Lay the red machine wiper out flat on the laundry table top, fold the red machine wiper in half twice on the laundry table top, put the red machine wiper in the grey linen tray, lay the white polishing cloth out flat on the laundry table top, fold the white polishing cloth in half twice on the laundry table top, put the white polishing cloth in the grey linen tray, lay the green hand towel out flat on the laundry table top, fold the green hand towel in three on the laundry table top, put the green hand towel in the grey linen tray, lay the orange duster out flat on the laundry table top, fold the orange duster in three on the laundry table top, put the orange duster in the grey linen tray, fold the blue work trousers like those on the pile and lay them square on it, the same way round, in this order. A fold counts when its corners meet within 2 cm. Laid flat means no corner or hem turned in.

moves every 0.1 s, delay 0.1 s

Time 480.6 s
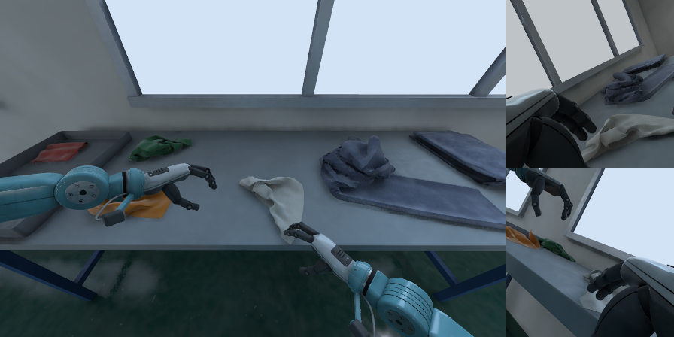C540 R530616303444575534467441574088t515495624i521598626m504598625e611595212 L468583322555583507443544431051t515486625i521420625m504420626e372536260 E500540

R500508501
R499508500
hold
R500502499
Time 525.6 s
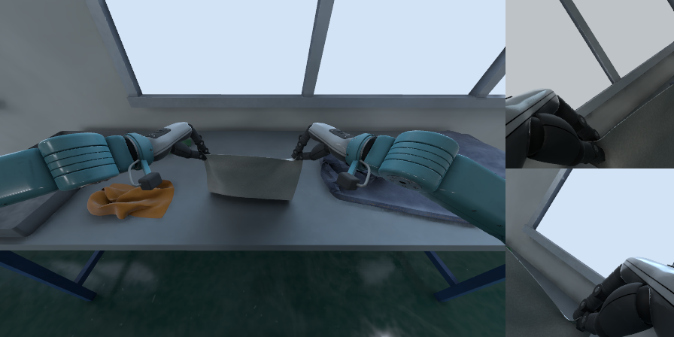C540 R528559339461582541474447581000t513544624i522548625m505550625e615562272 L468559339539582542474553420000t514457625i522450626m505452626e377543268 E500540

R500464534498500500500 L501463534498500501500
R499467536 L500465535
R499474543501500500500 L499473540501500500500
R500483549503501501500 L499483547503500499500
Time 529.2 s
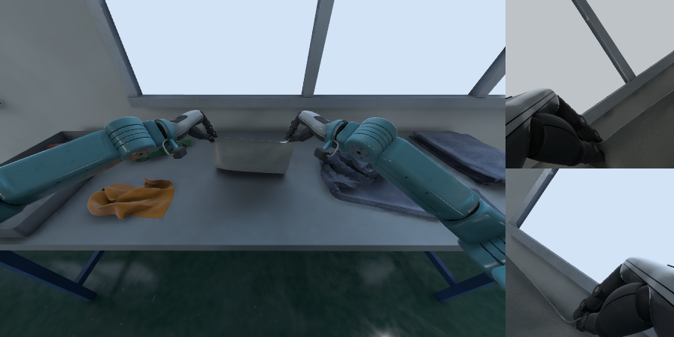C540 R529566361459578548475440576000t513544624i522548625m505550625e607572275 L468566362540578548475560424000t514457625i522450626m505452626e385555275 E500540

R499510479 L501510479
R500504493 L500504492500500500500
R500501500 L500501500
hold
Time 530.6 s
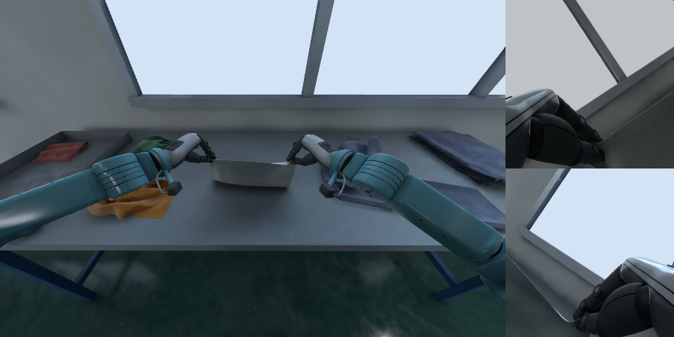C540 R529574347458577549475439575000t513544624i522548625m505550625e611577268 L468574349541576550476562425000t514457625i522450626m505452626e381560269 E500540

R501522472502499501500 L501522471502501499500
R501522474502498502500 L501524474503502498500
R501522476502498502500 L500524476503503498500
R500523477502497502500 L500525477502503498500
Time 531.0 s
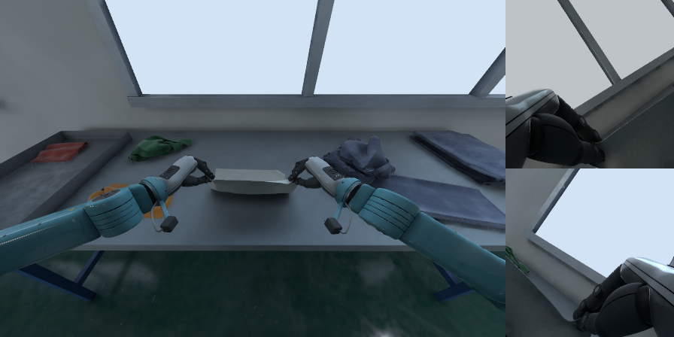C540 R529583336456574551476435572000t513544624i522548625m505550625e615582257 L468583337544574552476565428000t514457625i522450626m505452626e378566260 E500540

R500524477503497502500 L500524477502503498500
R500524476503497502500 L500524476503503498500
R499522478503498502500 L499522478503502498500
R499521482502499501500 L498521481503501498500
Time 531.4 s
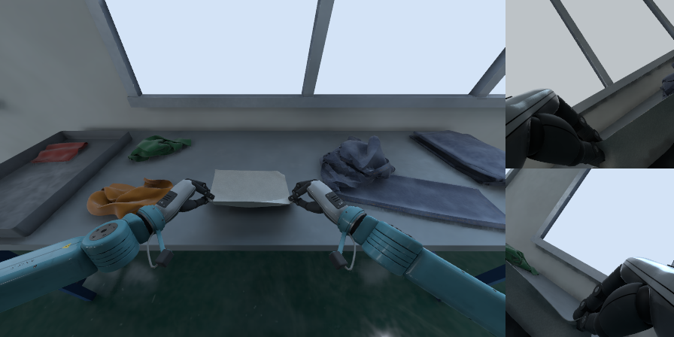C540 R529592326451570552475432568000t513544624i522548625m505550625e617587244 L468593327548570553475568431000t514457625i522450625m505452626e376572251 E500540

R500521484502500502500 L499520484503501498500
R501520484503500502500 L500519486e501511483
R501520484503499501500 L500518486502500499500e502510483
R501519484503499501500 L500518486503500498500e503512481
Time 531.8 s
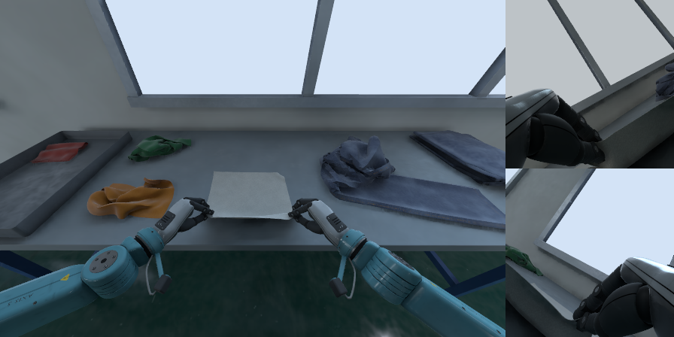C540 R529601319449567555476428566000t513544624i522548625m505550625e615593232 L468601320550567555476571434000t514458625i522450625m505452626e376578242 E500540

R500516486503500502500 L499516488503500498500e504513481
R500513488503500502500 L500513489503501499500
R501511489503500501500 L500512489504500499500
R501510490503500501500 L501511490504500499500
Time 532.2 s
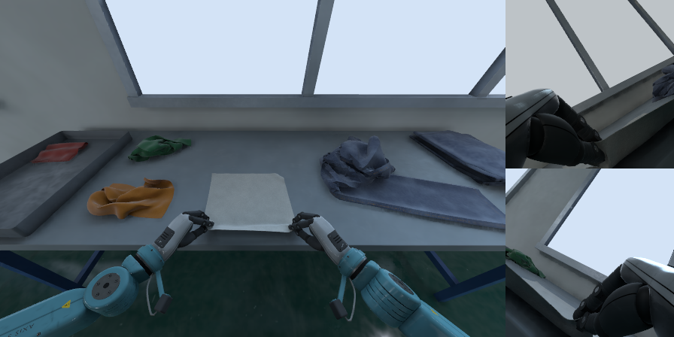C540 R529607313448563557477425562000t513544624i522548625m505550625e609598218 L468607315552563558478575438000t514458625i522450625m505452626e378584232 E500540

R500506493 L500507493
L500502498
hold
hold
hold
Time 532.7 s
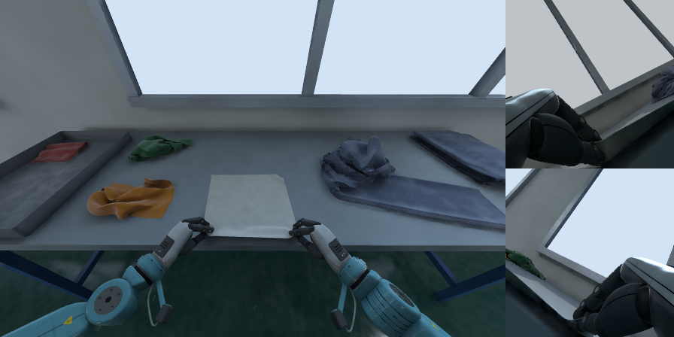C540 R529609311447562558478424561000t513544624i522548625m505550625e607599214 L468609313552562559478577440000t514458625i522450625m505452626e379586229 E500540

R499490508494497499500 L500490507494502501500
R499480516488495498500 L500480513487505502500
R501477519484494497500 L500476517484506503500
R501478517483494496500 L500476516484506503500
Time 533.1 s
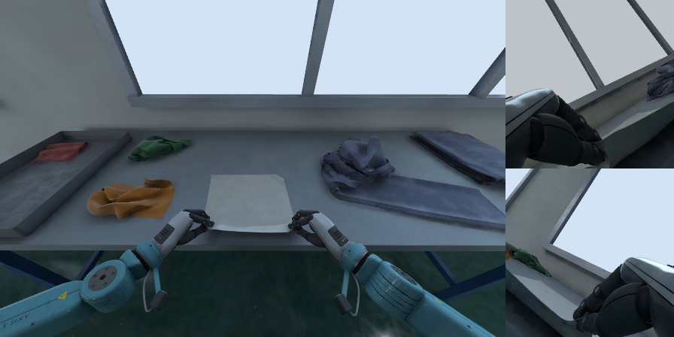C540 R528603316446570546473433569000t513544624i522548625m505550625e618588232 L468603317553571547473567431000t514457625i522450625m505452626e374575240 E500540

R501478516484494496500 L499476516483506503500
R501476517484495497500 L499476516483505503500
R500469511484496496500 L499470511484504504500
R499462504485498495500 L499464504485502504500e498464518
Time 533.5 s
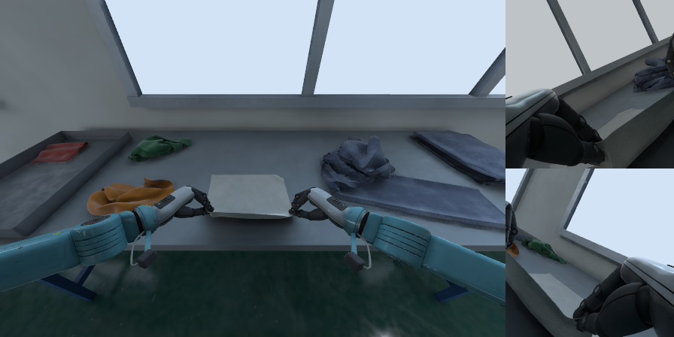C540 R529595321447581527465450580000t513544624i522548625m505550625e624574248 L468595322552581528465550421000t514457625i522450626m505452626e372562251 E500540

R499460499485498495500 L500460498485501505500
R499462499485498495500 L500461497484502505500
R499462499484498495500e494474526 L501461497484502505500
R499461498485498495500 L501462495485502505500
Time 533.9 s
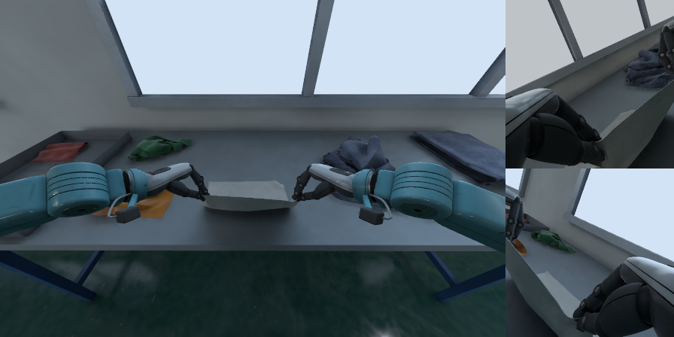C540 R529579320453588508460471587000t513544624i522548625m505550625e624561260 L468579321546588508460529413000t514457625i522449626m505452626e372548258 E500540

R500462492488499496500 L501463489488501504500
R500465486491500496500 L502464484490500503500
R499466483492500497500 L502465481492500503500
R499465484493500497500 L501466482492500503500
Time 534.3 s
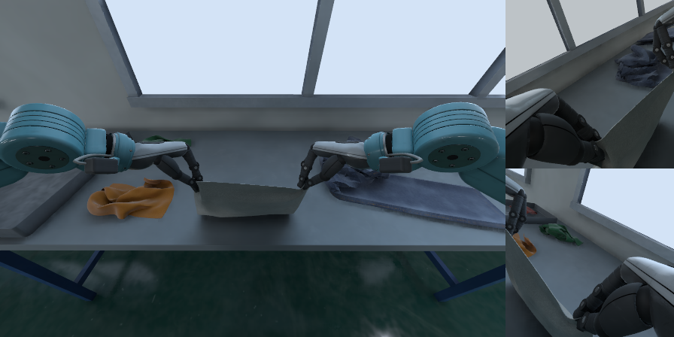C540 R529562315459591491458490590000t513544624i522548625m505550625e620550270 L468562314541591492458510410000t515456625i522449626m505452626e375538264 E500540

R499465484493500497500 L500466483492500503500
R499466483493500496500 L501467482493500503500
R500473479494500497500 L501474478494501503500
R501481475495500498500 L501482474496501502500
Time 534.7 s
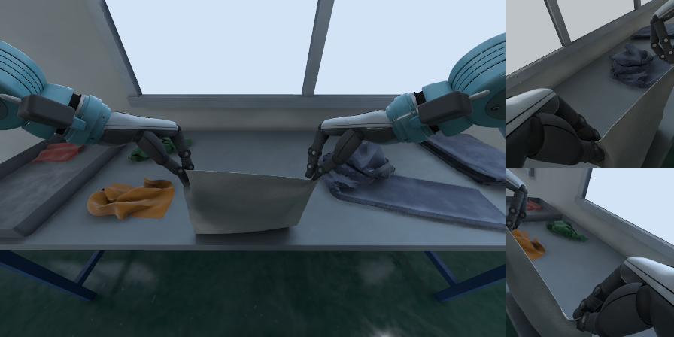C540 R529549307464592483458500591000t513544624i522548625m505550625e617542275 L468549306537591483458500409000t515456625i522449626m505452626e377531266 E500540

R501486473496499499500 L501485472497500502500
R500488474497499499500 L500488474497500501500e498488493
R500498483498500499500 L499497484497500501500
R500509492 L499507494
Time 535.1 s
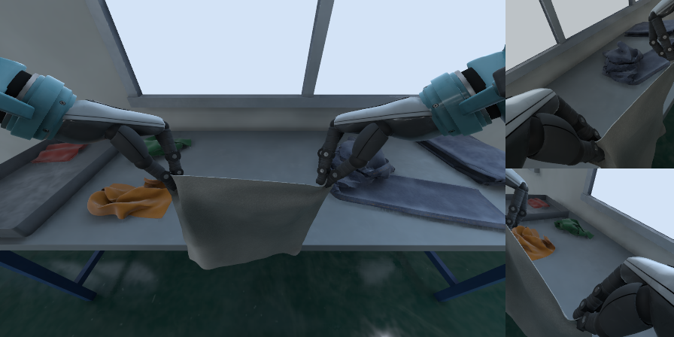C540 R529544297465591479457504590000t513544624i522548625m505550625e618539274 L468545296535591480458496409000t515456625i522448626m505452626e376528264 E500540

R500515498 L500514499
R500516499 L500516500
R500518501499500500500 L500518502
R500521504 L500521504
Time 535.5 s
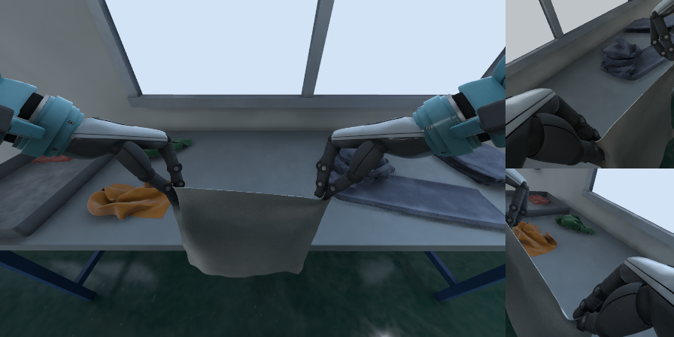C540 R529552296465591478458505590000t513544624i522548625m505550625e620542272 L468552296535591479458495409000t515456625i522448626m505452626e375530263 E500540

R500522506499500499500 L500523505499500500500
R501521507499500499500 L500522506
R500514515500500499500 L500514515500500501500
R500507526502501499500 L501506526502499501500
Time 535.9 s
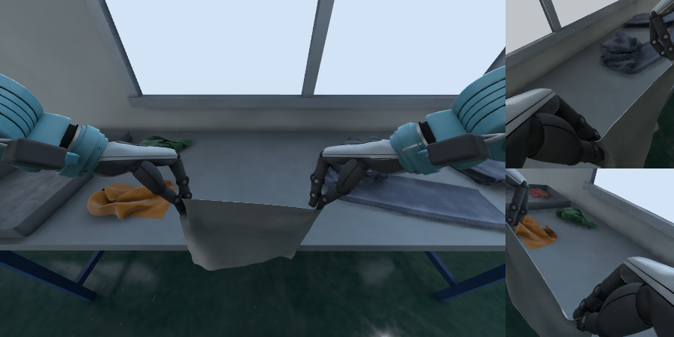C540 R529559299466591477457507590000t513544624i522548625m505550625e620546271 L468560298534591478458494409000t515456625i522448626m505452626e374534263 E500540

R500504531503501499500e494500508 L500503532503499501500
R500503530503501499500 L499503531503499501500
R500501529504502498500 L499501530504498502500e508498511
R500500529504502498500 L501500529504498503500
